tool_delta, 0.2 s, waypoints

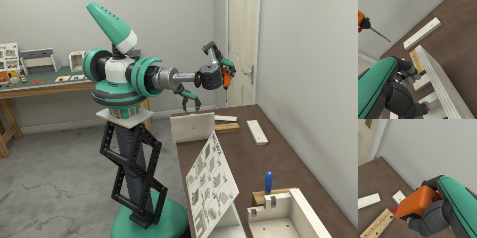R 227 618 1607, 0 100 1, 94 0 35, 36, tips 15 23 124, 24 73 125, 7 74 125, -10 43 56, -22 41 51. L 12 783 1542, 0 100 1, -100 0 -9, 47, tips 15 -16 124, 21 -78 126, 4 -78 125, -13 -78 121, -27 -80 109. Base. Camera 971, -4 48 88, 100 8 0

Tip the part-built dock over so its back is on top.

R500500500500500500486t504534488i498481495m499484494r500500500l500500501 L500500500500500500501t500500500i500499500m500500500r500500500l500501500 B500500500
